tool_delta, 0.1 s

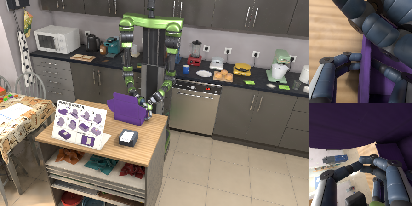R -39 1135 1680, 35 57 -74, -49 79 38, 0, tips 0 -3 128, 12 6 129, -12 4 129. L -43 1232 1734, -19 82 -54, -94 0 34, 16, tips 0 28 128, 12 -5 129, -12 -5 129. Base. Camera 1249, 2 52 85, 100 -4 0

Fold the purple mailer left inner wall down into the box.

R498500502500500500500t500509493i500492496m500492495 L499501501500500500485t500490496i500506497m500506497 B500500500
